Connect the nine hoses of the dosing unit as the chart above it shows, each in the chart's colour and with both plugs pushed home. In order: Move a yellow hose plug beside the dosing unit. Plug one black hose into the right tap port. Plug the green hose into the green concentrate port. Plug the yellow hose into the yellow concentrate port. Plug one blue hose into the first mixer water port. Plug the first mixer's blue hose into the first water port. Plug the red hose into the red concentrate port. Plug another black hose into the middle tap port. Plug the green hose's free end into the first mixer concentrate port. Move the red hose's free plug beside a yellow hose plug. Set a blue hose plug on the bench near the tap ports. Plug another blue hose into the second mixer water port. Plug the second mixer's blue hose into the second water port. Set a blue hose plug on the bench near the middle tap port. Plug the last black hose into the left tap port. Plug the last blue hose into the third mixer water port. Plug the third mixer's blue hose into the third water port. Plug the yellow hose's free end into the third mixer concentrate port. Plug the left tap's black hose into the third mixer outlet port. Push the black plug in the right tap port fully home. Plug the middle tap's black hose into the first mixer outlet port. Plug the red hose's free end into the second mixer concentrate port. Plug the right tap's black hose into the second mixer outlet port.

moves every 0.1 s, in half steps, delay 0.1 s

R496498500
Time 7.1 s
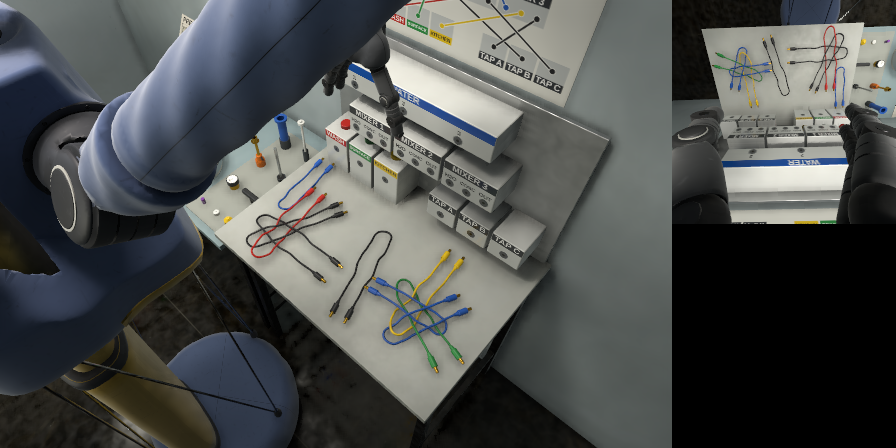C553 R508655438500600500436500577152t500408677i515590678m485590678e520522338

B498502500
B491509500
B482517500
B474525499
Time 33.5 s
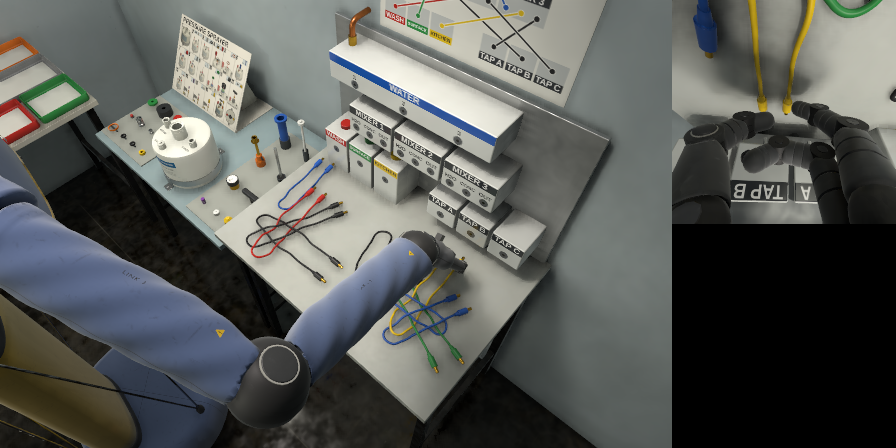C553 R559777427536582545422500563000t500476669i515519678m485475619e467662307

Ri500487496
Ri500489496
hold
hold
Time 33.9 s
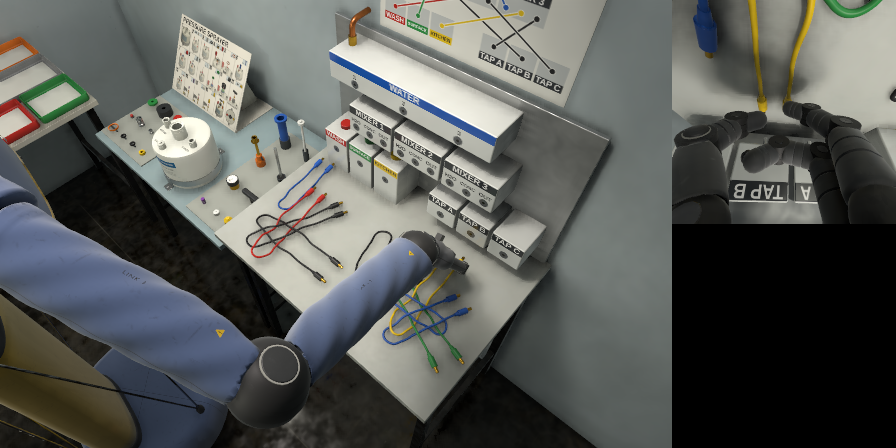C553 R559777427536582545422500563002t500466670i515506675m485475619e467662307

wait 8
Ri500504503
hold
hold
hold
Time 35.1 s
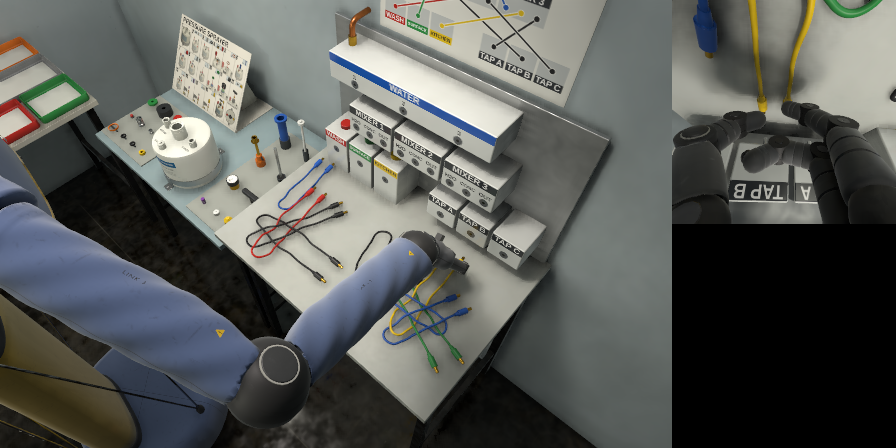C553 R559777427536582545422500563003t500466670i515507676m485475619e467662307

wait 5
R498498502502502502500
R498500506502504504500
R498502510504508508500
R500502516508512510500
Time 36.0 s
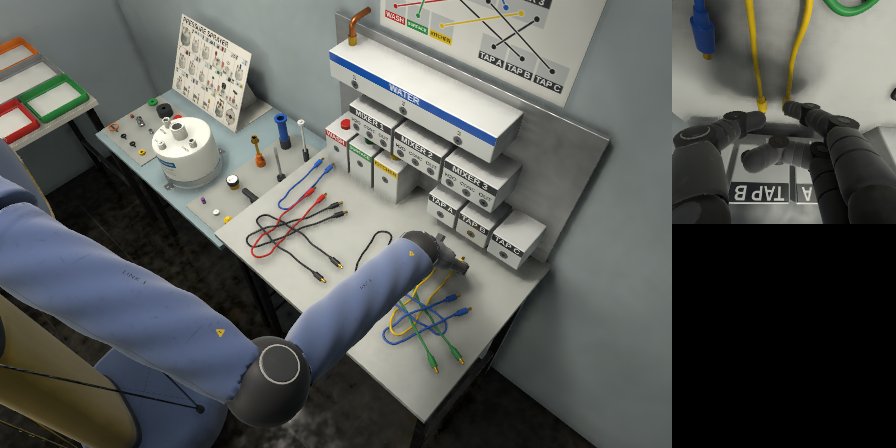C553 R559777427536582545423498564003t500466670i515508677m485475619e467663308

R500502518510514512500e502512522
R500502518512516514500
R500502516512518514500
R500506518512518514500
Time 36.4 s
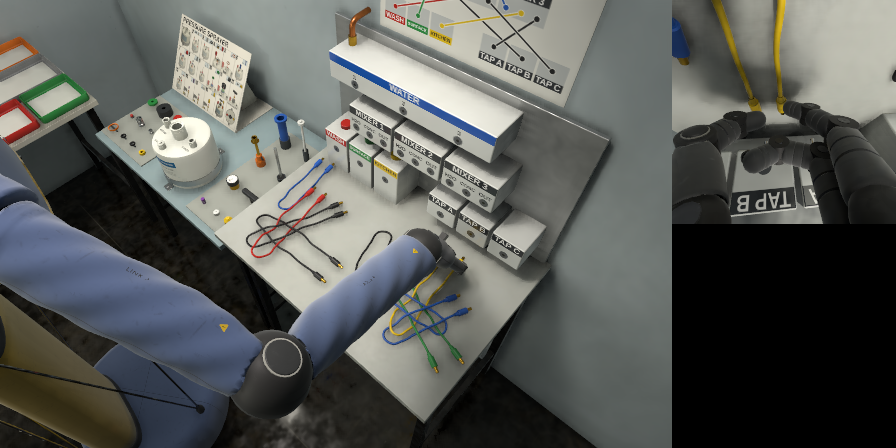C553 R560778431533582547431487571003t500465670i515508677m485475619e468665311

R502506518512518512500
R500508520512518510500
R500510514510512508500
R502510510506506504500
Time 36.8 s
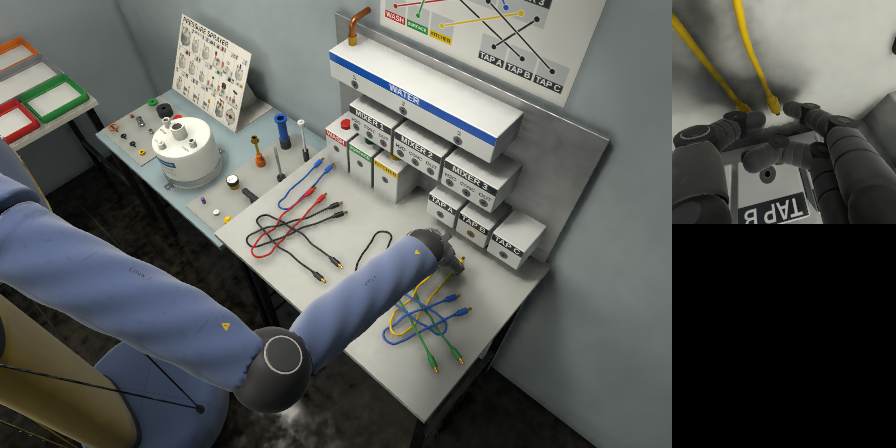C553 R560781435532580550443474578003t500465670i515508677m485475619e467669314

R502508504
R500508502
Rt500500499
Rt500500498
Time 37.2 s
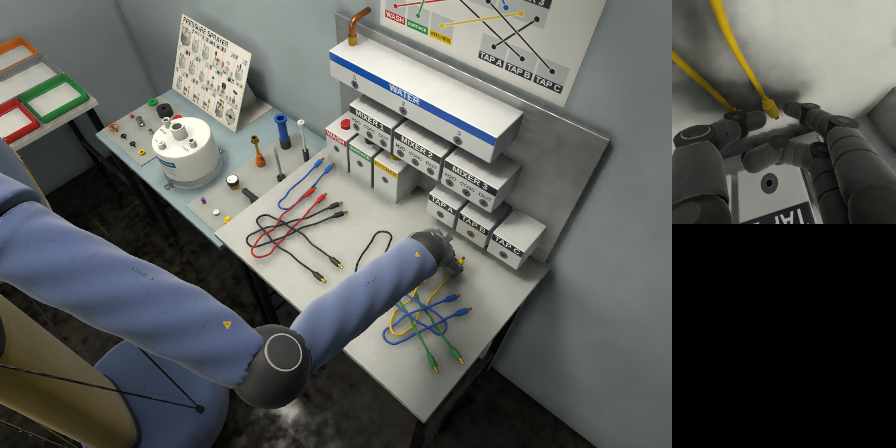C553 R561783436532580551445471579002t500466669i515508677m485475619e466671316

Rt500498498
Rt500497498
Rt500497498
Rt500499498
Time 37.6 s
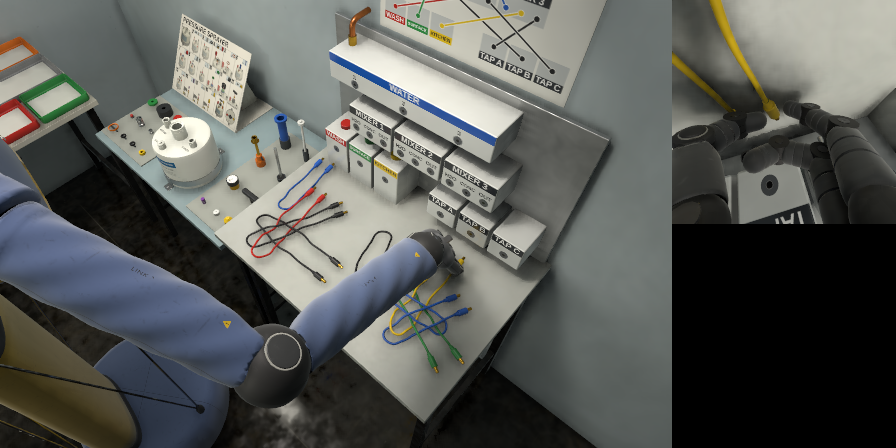C553 R561783436532580551446471579002t500467666i515508677m485475619e466671316

Rt500501498
Rt500503500
Rt500505501
Rt500506503
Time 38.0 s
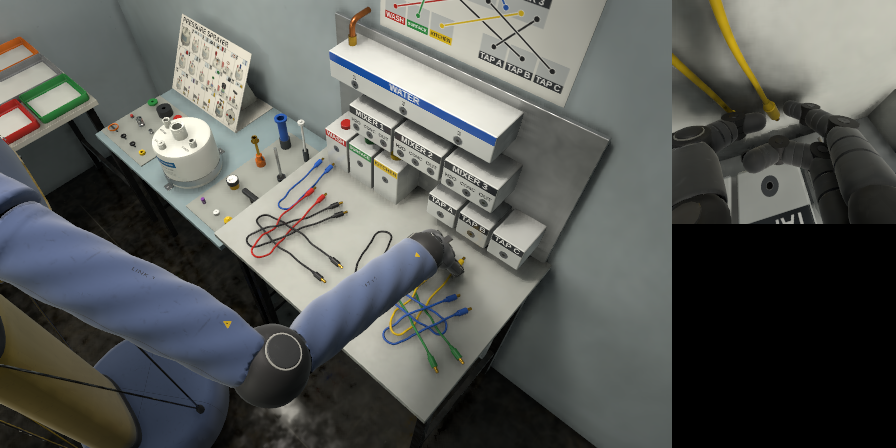C553 R561783436532580551445471579002t500467664i515508677m485475619e466672316

Rt500505503
Rt500501504
Rt500496503
Rt500491502
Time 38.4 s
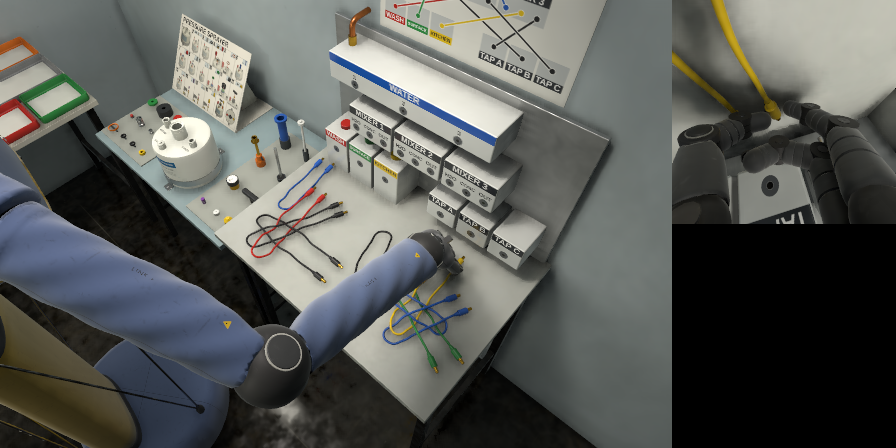C553 R561783436532580551445471579000t500473668i515508677m485475619e466672316

Rt500489500
Rt500492498
Rt500492498
Rt500494498
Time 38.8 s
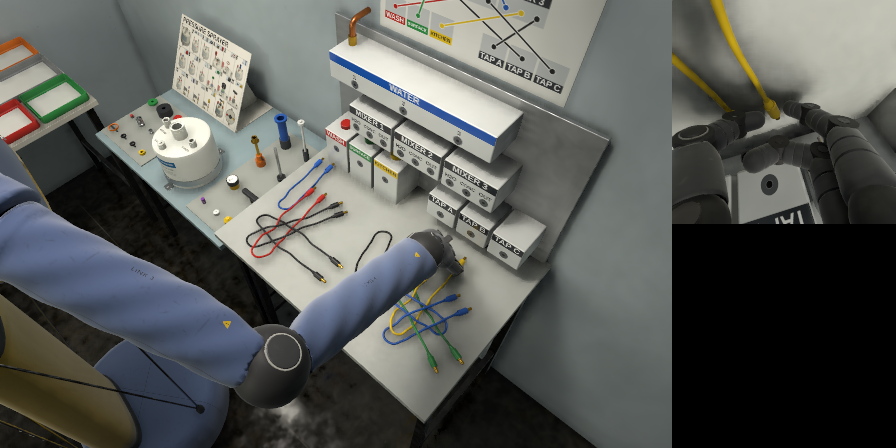C553 R561783436532580551445471579005t500464668i515508677m485475619e466671316

Rt500500498
Rt500507498
Rt500515497
Rt500514498
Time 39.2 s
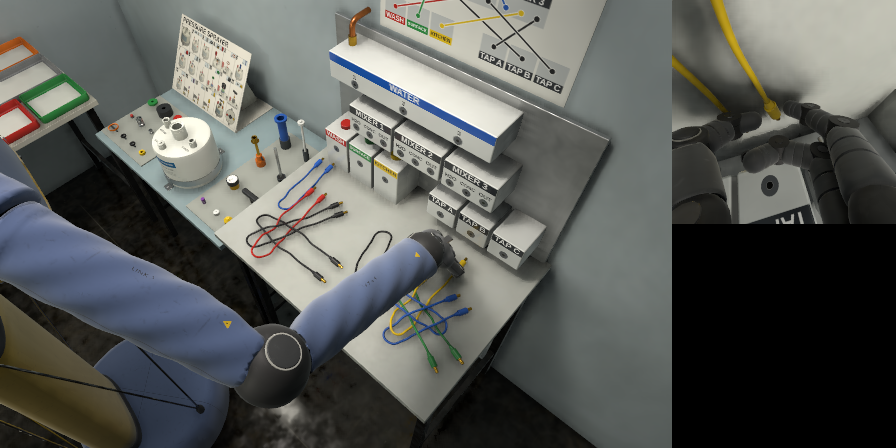C553 R561783436532580551445471579006t500462666i515508677m485475619e466671316

hold
hold
hold
hold
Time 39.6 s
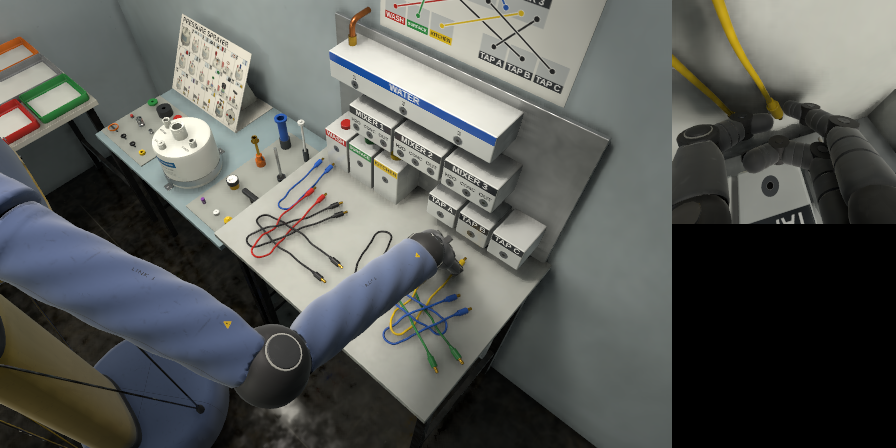C553 R561783436532580551445471579000t500476664i515508677m485475619e466672316

hold
hold
hold
hold
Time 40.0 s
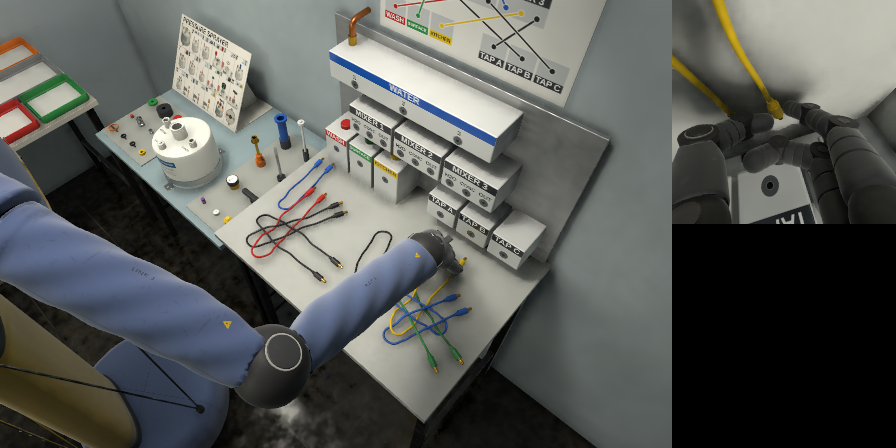C553 R561783436532580551445471579000t500476664i515508677m485475619e466672316

hold
hold
R494490498
R492484494
R490478490
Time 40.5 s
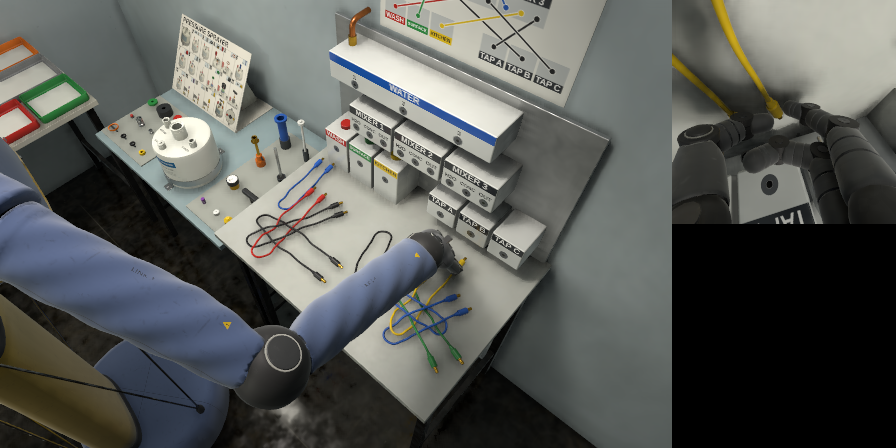C553 R561783436532580551445471579000t500476664i515508677m485475619e466671316

R486472488
R484464488
R484460484
R484464486
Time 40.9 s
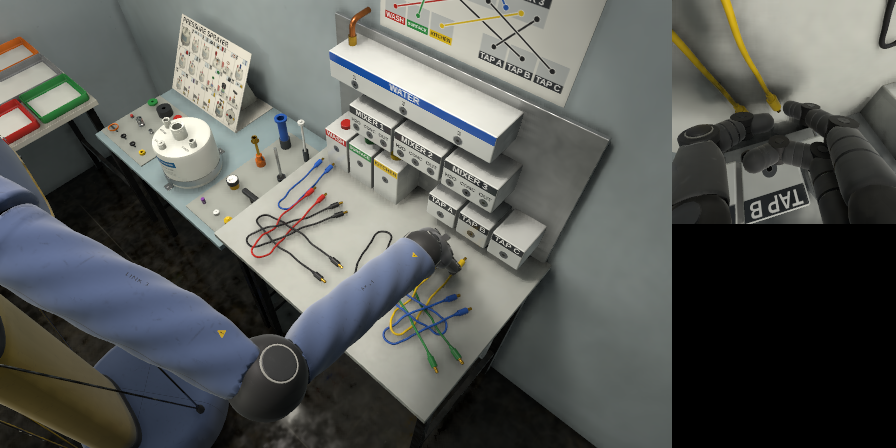C553 R559777433532580551446471579000t500476664i515508677m485475619e466668311

R486470488
R492476492
R494482494
hold
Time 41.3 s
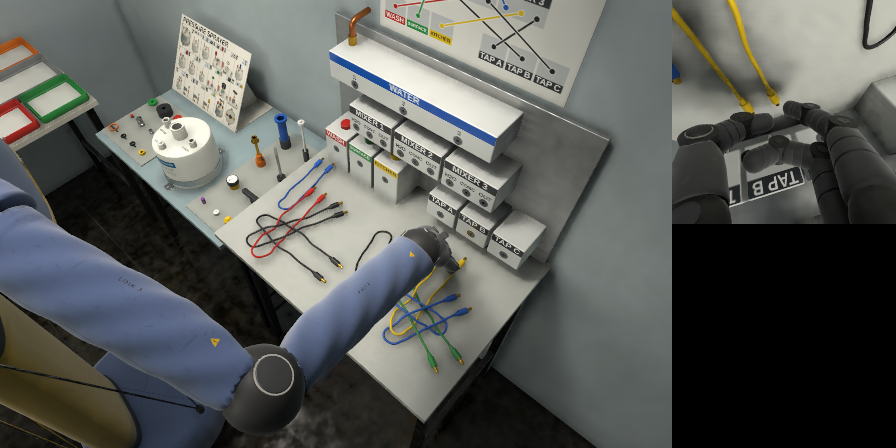C553 R557772431532580551445471579000t500476664i515508677m485475619e465665306

hold
hold
Rt500477512i500537502m500546552
Rt500464512i500548502m500578560
Rt500461510i500556500m500588548
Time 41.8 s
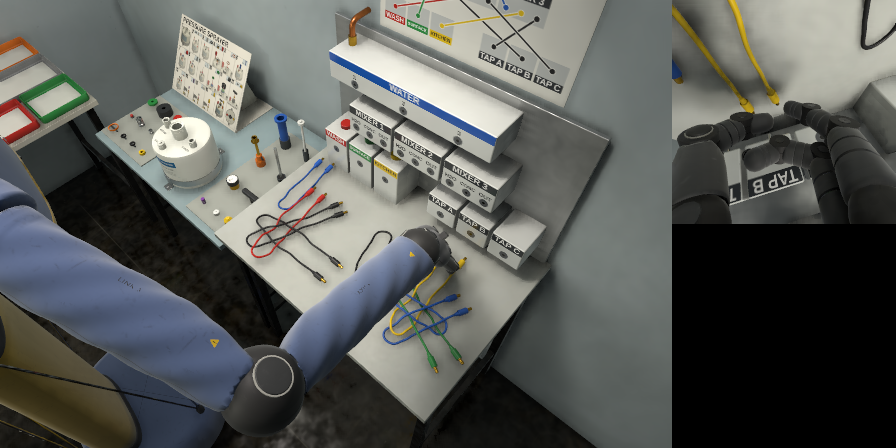C553 R556771431532580551445471579001t500472667i515514678m485478631e465664305

Rt500463503i500543499m500569515
Rt500468501i500531499m500544501
Rt500478500i500526499m500527499
Rt500488500
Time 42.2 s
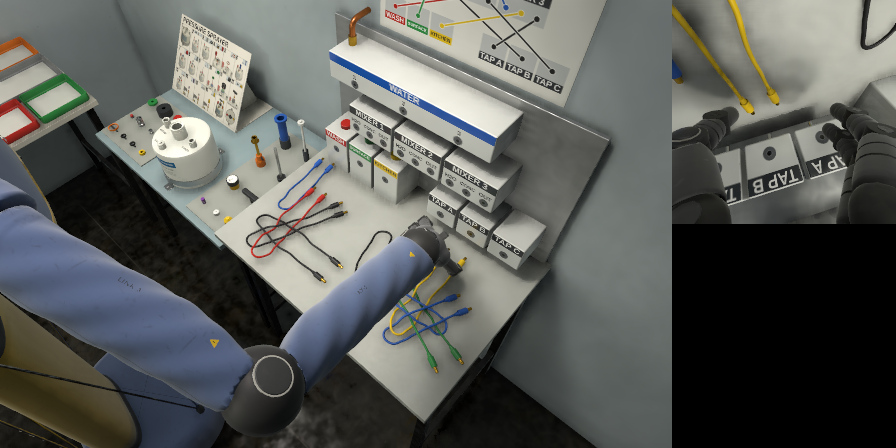C553 R556771431532580551445471579128t500422678i515574679m485571680e465664305

Rm500507499
Rt500497499m500506499
Rt500496498
Ri500501498m500495500
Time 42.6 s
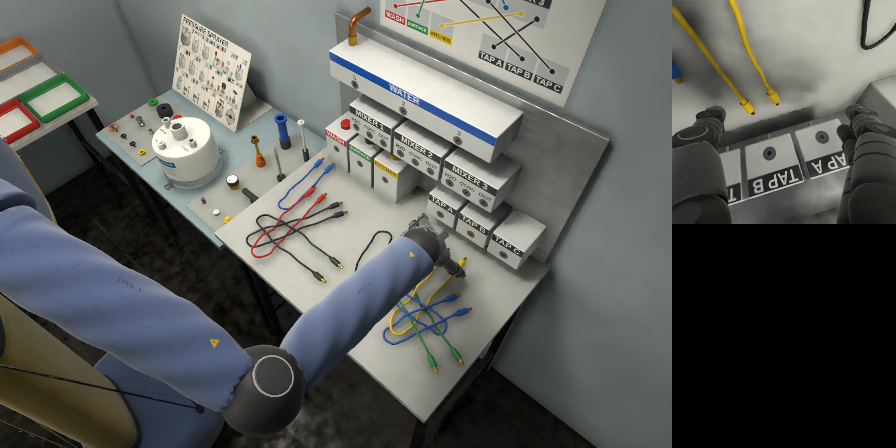C553 R556771431532580551445471579152t500410678i515591678m485587678e465664305

Rt500497499i500486504m500483505
Ri500483505m500483505
Ri500483505m500483504
Ri500483504m500483503
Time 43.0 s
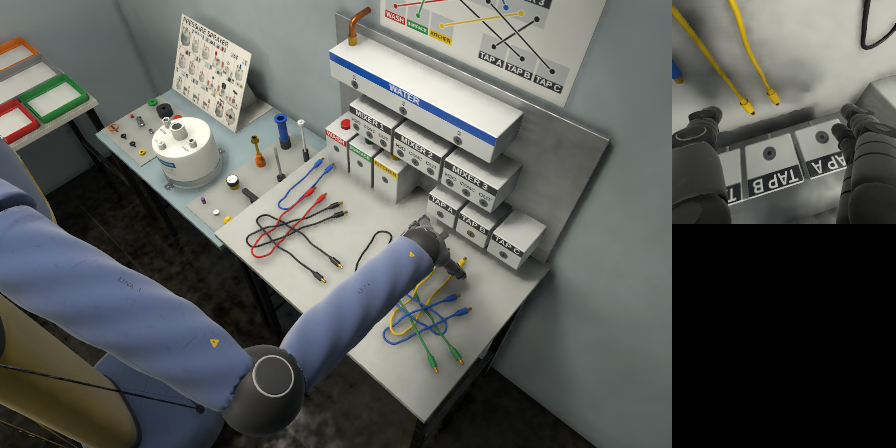C553 R556771431532580551445471579150t500406676i515581681m485577682e465664305

Ri500483503m500483502
Ri500483502m500483501
Ri500483502m500483501
Ri500483501m500483500
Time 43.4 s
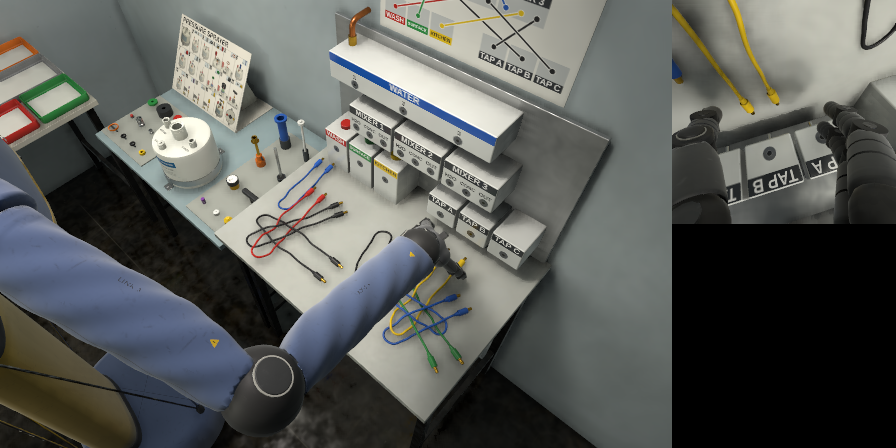C553 R556771431532580551445471579130t500407676i515561685m485557684e465664305

Ri500483500m500483499
Ri500483499m500483498
Ri500483498m500483497
Ri500483498m500484497
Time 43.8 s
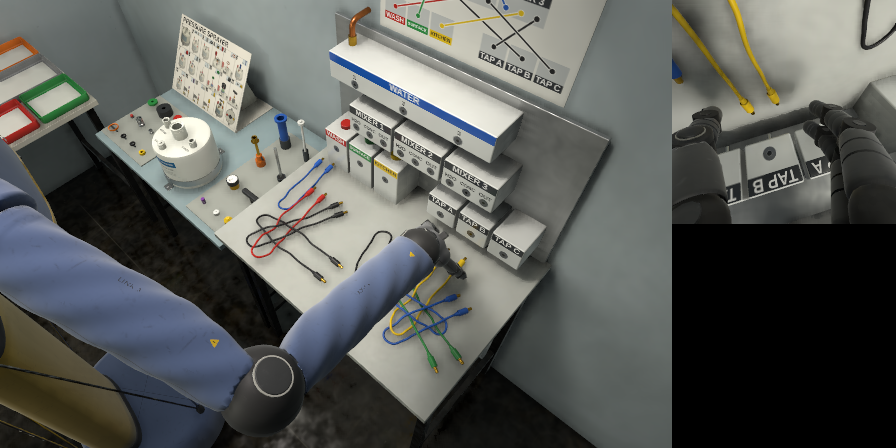C553 R556771431532580551445471579109t500406676i515541686m485536684e465664305

Ri500485497m500484496
Ri500489497m500484495
Ri500493497m500484494
Ri500494497m500485494
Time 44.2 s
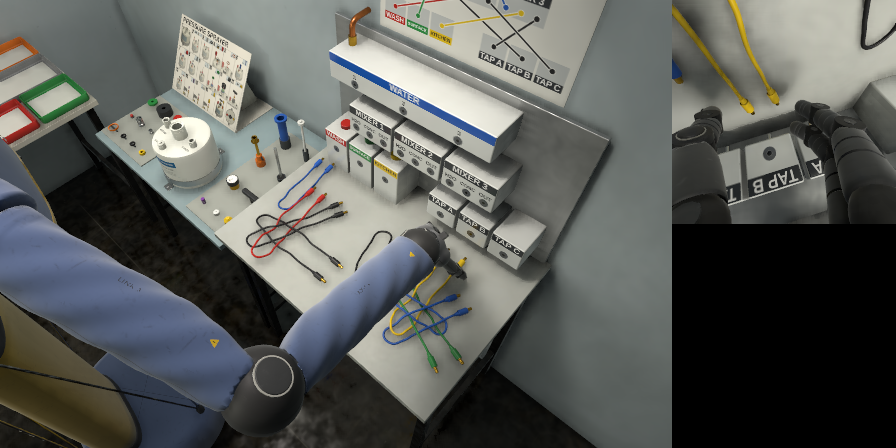C553 R556771431532580551445471579091t500406676i515522682m485517679e465664305

Ri500495497m500485493
Ri500496497m500486492
Rm500486492
Rm500487491
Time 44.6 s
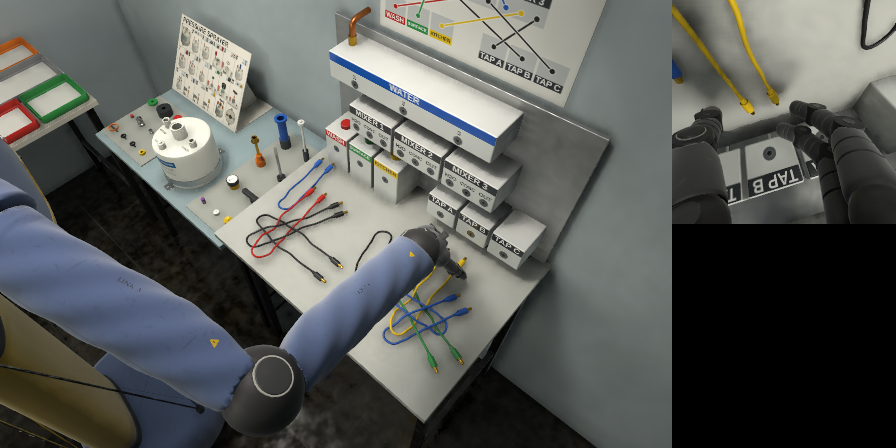C553 R556771431532580551445471579078t500406676i515516679m485498671e465664305

Rm500487491
Rm500489491
Rm500492492
Rm500495494
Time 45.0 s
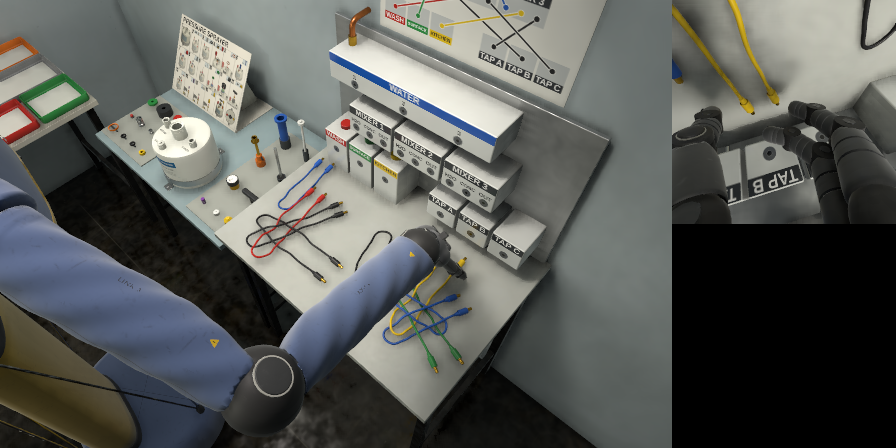C553 R556771431532580551445471579070t500406676i515515678m485483661e465664305

Rm500497494
Rm500498495
Rm500498495
Rm500498495
Rm500498495
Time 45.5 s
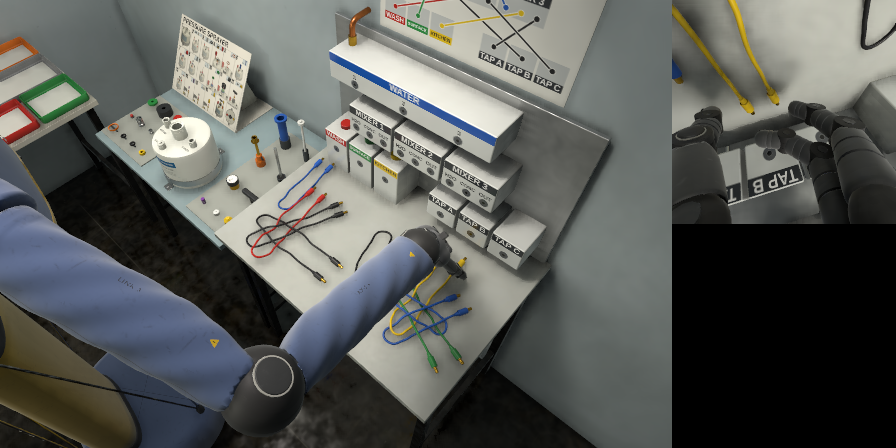C553 R556771431532580551445471579066t500407676i515515678m485476650e465664305

Rm500499495
Rm500499495
Rm500499495
Rm500499495
Rm500499495
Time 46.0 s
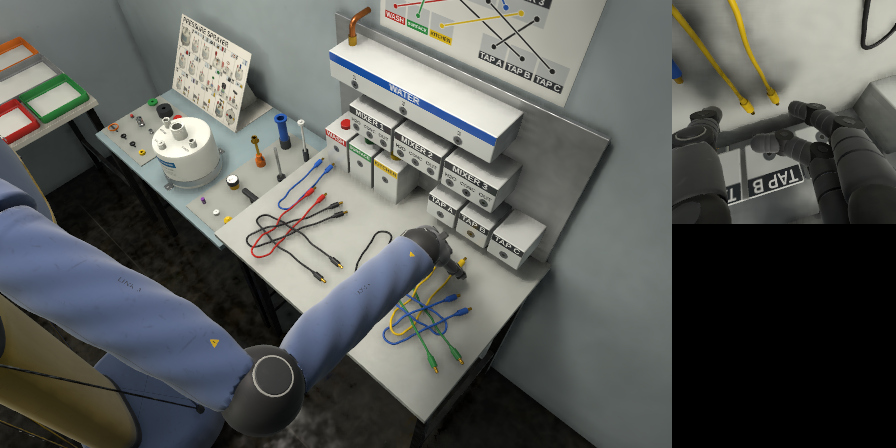C553 R556771431532580551445471579066t500406676i515515678m485474641e465664305

Rm500499495
Rm500499495
Rm500500495
Rm500500495
Rm500500495
Rm500500495
Rm500500495
Rm500500495
Rm500500495
Rm500500495
Rm500501495
Rm500501495
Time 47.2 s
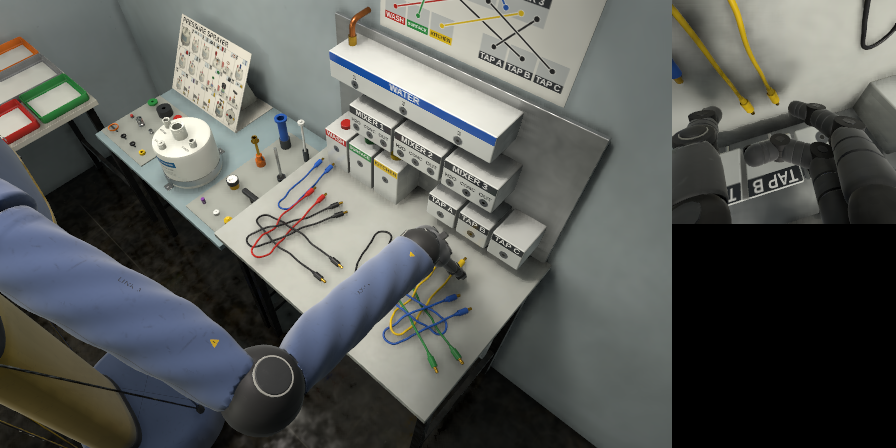C553 R556771431532580551445471579065t500406676i515515678m485474623e465664305

Rm500501496
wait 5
Rt500492495
Rt500502501
Rt500521508
Rt500521509
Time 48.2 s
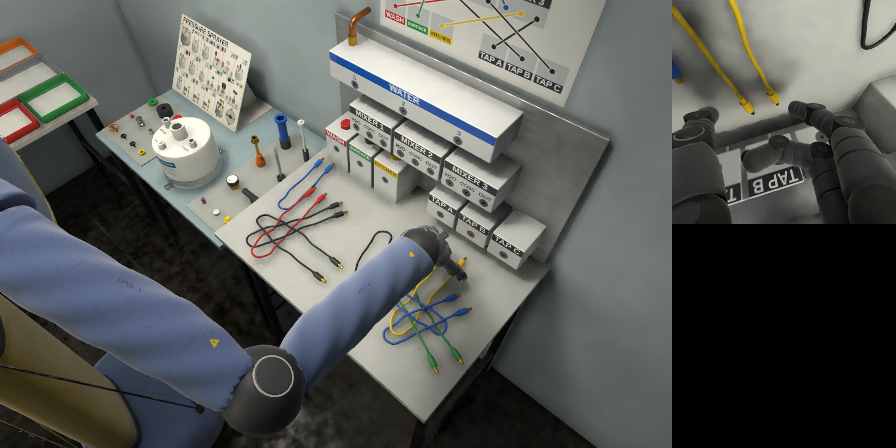C553 R556771431532580551445471579069t500403674i515515678m485475619e465664305

Rt500518506
Rt500509503
Rt500507501
Rt500506501
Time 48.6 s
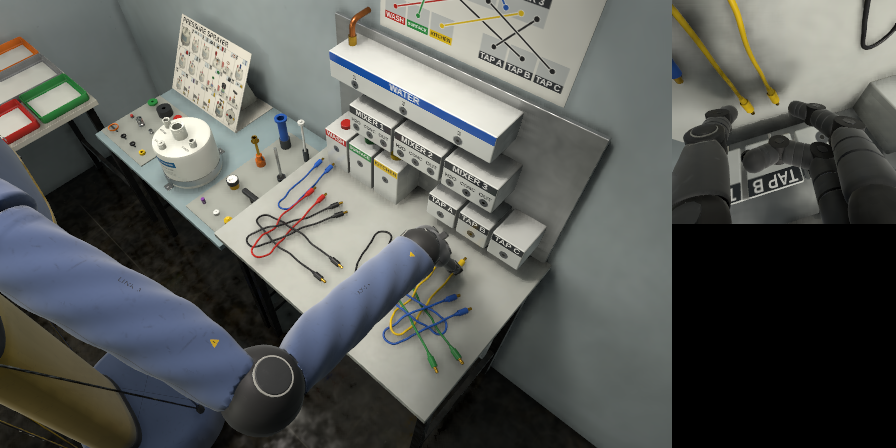C553 R556771431532580551445471579046t500426683i515515678m485475619e465664305

hold
Rt500504500
Rt500504500
Rt500504500
Rt500504500
Rt500504500
Rt500504500
Rt500504500
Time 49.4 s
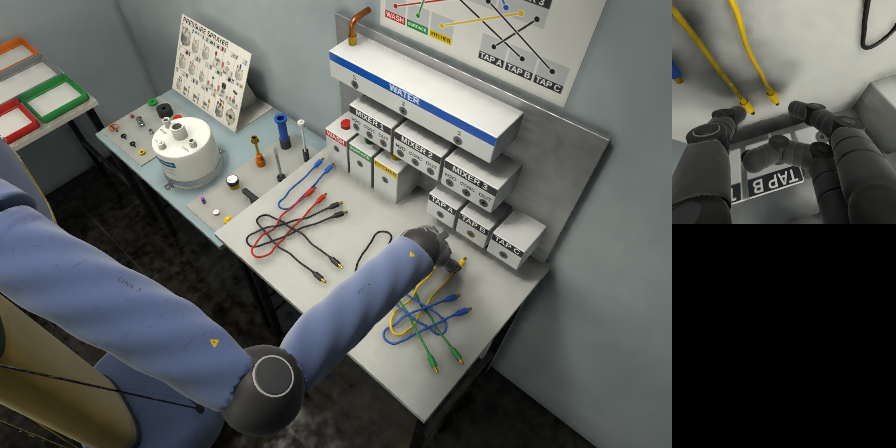C553 R556771431532580551445471579035t500438684i515515678m485475619e465664305

hold
Rt500503500
hold
Rt500502500
Rt500502500
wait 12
Rt500490497
Rt500490497
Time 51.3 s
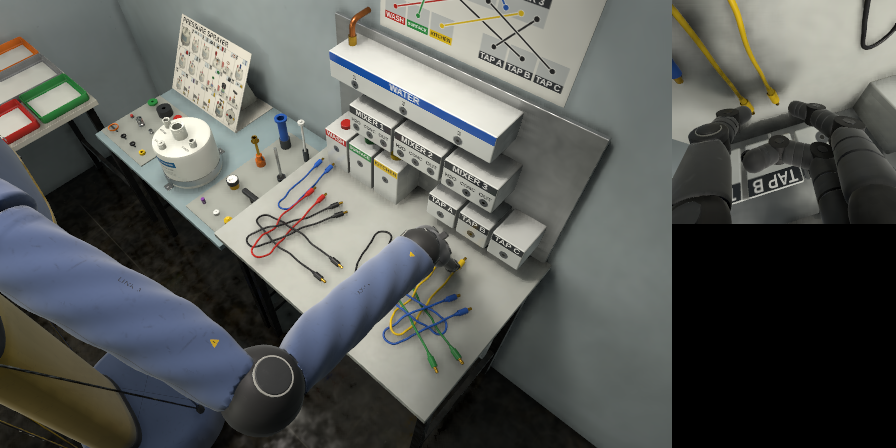C553 R556771431532580551445471579029t500443684i515515678m485475619e465664305

Rt500508500
Rt500515501
Rt500515501
hold
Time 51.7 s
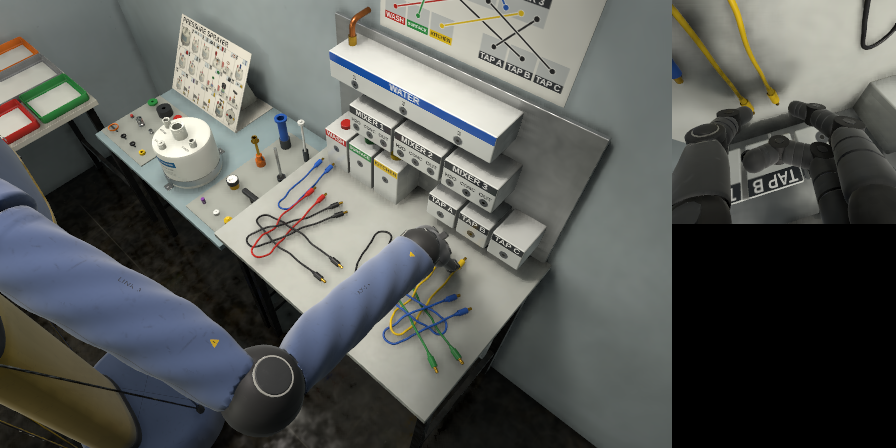C553 R556771431532580551445471579024t500448683i515515678m485475619e465664305

Rt500504499
Rt500503499
hold
Rt500503499
hold
Rt500503499
Rt500503499
Rt500503499
Rt500503499
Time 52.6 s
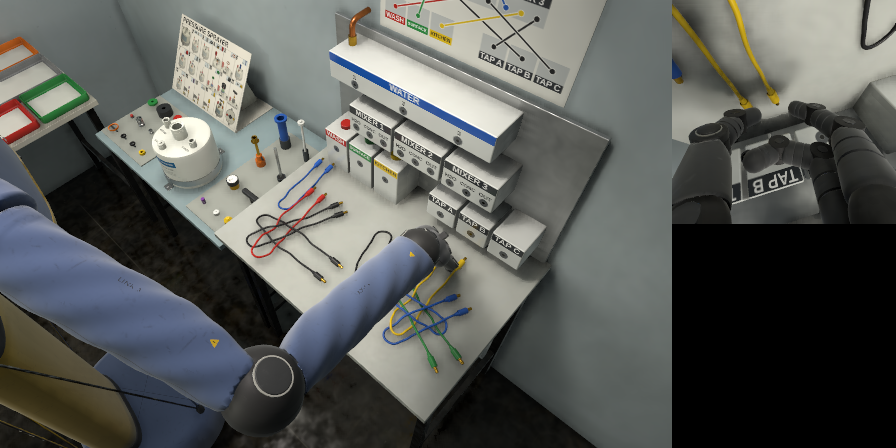C553 R556771431532580551445471579013t500459680i515515678m485475619e465664305

Rt500503499
Rt500503499
Rt500503499
Rt500503499
hold
Rt500503498
hold
Rt500503498
Rt500503498
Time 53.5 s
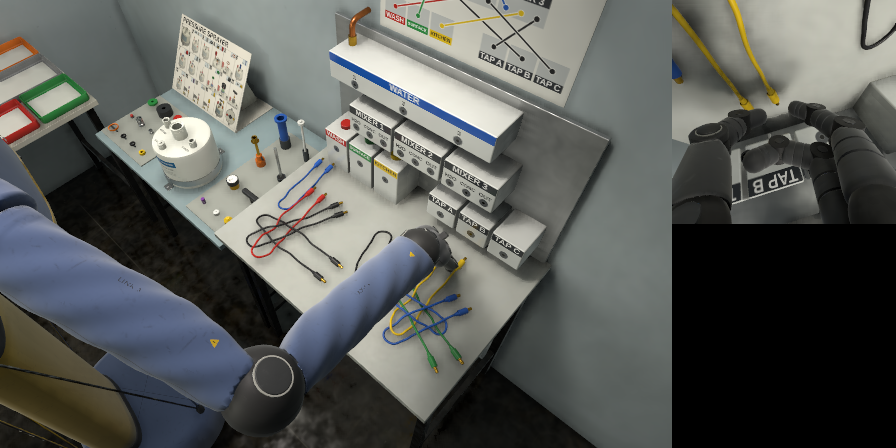C553 R556771431532580551445471579006t500467677i515515678m485475619e465664305

Rt500504498
Rt500504498
Rt500504498
Rt500504498
Rt500503498
Rt500503498
Rt500503498
Rt500503498
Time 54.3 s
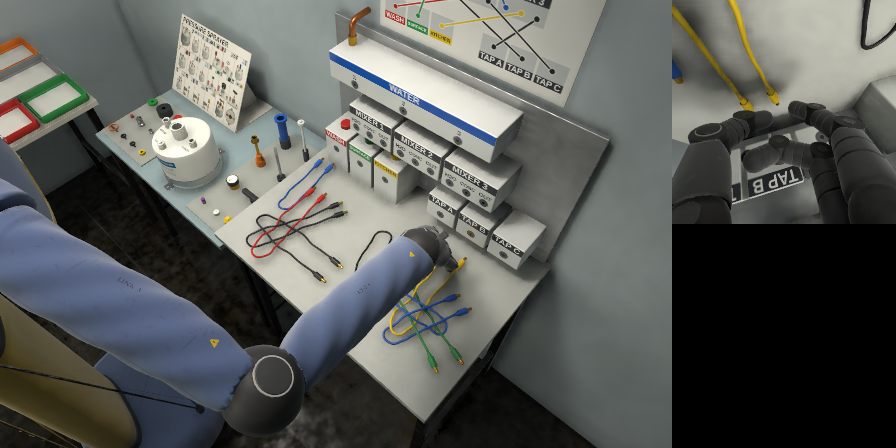C553 R556771431532580551445471579000t500475672i515515678m485475619e465664305

Rt500503497
Rt500490503i500523502m500516529
Rt500464506i500544500m500584559
Rt500458506i500543501m500590554
Rt500458503i500533501m500582528
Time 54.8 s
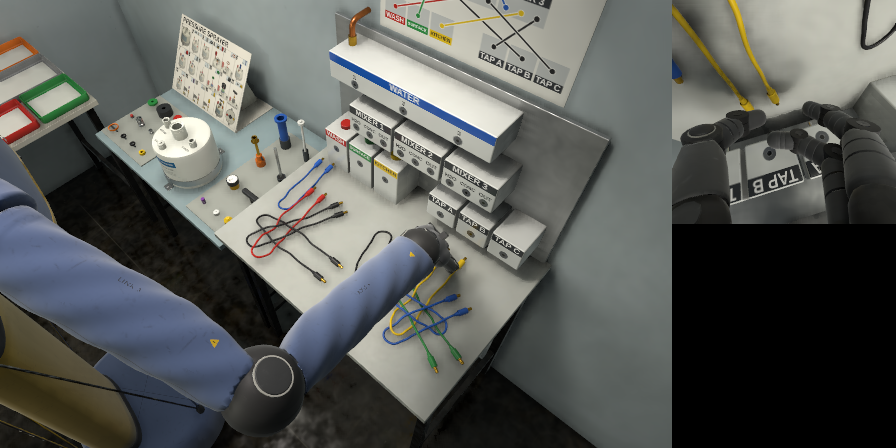C553 R556771431532580551445471579048t500456676i515542680m485512668e465664305

Rt500465500i500534499m500546504
Rt500473500i500526500m500527500
Rt500484499
Ri500509499m500509499
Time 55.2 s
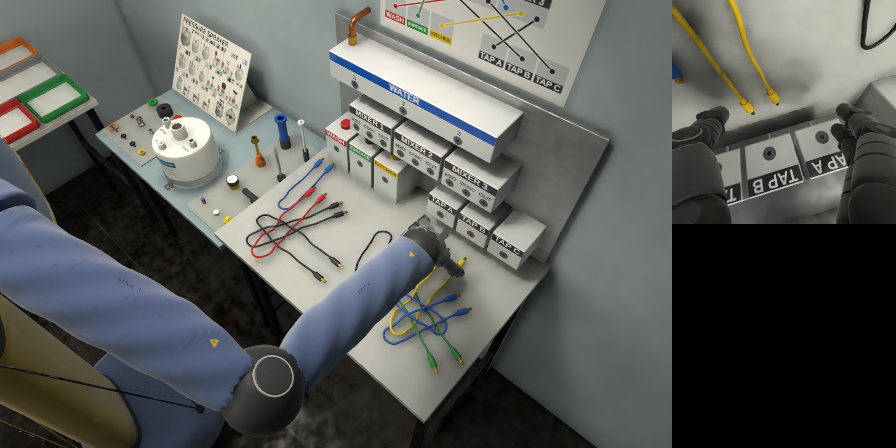C553 R556771431532580551445471579147t500412677i515582680m485581680e465664305

Rt500498499i500507498m500507498
Rt500503500i500499499m500499499
Rt500512500i500491499m500490499
Ri500489500
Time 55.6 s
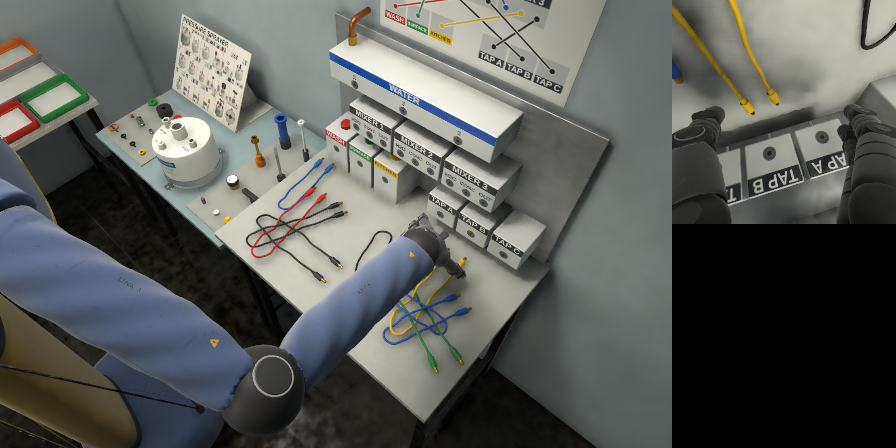C553 R556771431532580551445471579152t500411677i515586679m485586679e465664305

Rt500511499i500490499m500490499
Rt500507499i500490499m500489499
Rt500506500i500490500m500489500
Rt500506500i500489500m500488500
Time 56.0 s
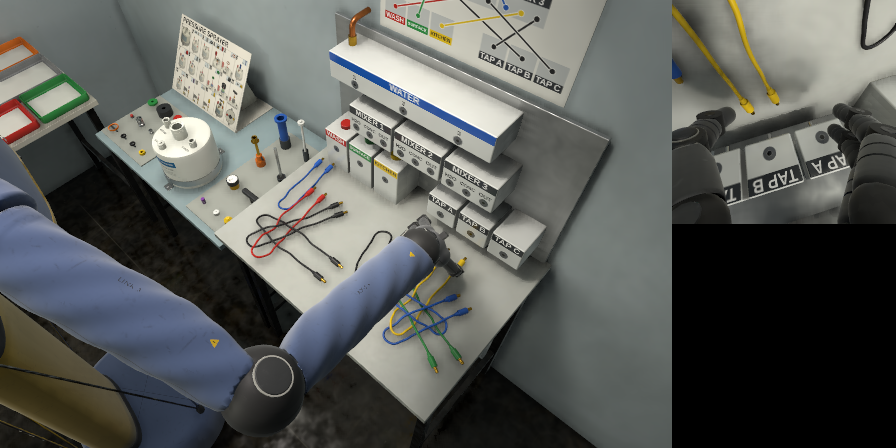C553 R556771431532580551445471579123t500425677i515572678m485570678e465664305

Rt500506500i500488500m500487500
Rt500507500i500489500m500488500
Rt500508500i500488500m500488500
Rt500509500i500488500m500488500
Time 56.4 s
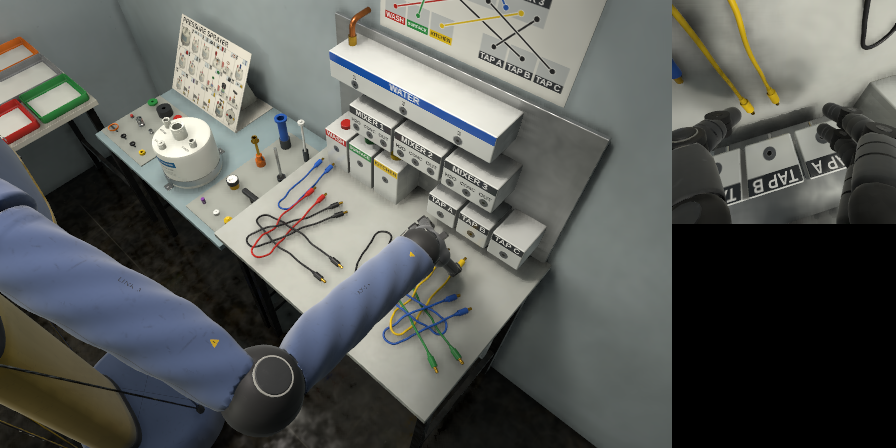C553 R556771431532580551445471579102t500433677i515558678m485556678e465664305

Rt500509500i500488500m500488500
Rt500509500i500488500m500488500
Rt500509500i500488500m500488500
Rt500509500i500488500m500488500
